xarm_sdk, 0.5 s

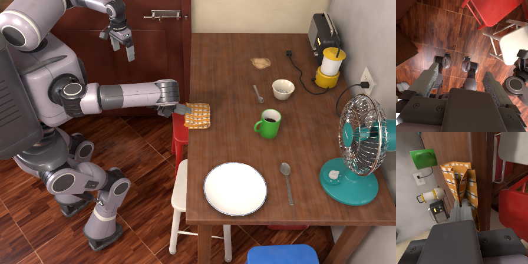R 473 -333 29, 67 -60 -43, -32 28 -90, 3. L 403 -11 205, 0 0 -100, 0 -100 0, 94. Camera -295 -1172 1166, 47 47 -75, 71 -70 0
right.set_servo_cartesian([473.3, -332.7, 28.8, -115.3, -0.4, -131.7])
right.set_gripper_position(26)
left.set_servo_cartesian([403.5, -11.5, 204.9, 180.0, 0.0, 0.1])
left.set_gripper_position(850)

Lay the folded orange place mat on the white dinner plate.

right.set_servo_cartesian([443.6, -304.7, 32.9, -115.0, -0.3, -132.8])
right.set_gripper_position(311)
left.set_servo_cartesian([403.4, -11.5, 204.8, 180.0, 0.0, 0.1])
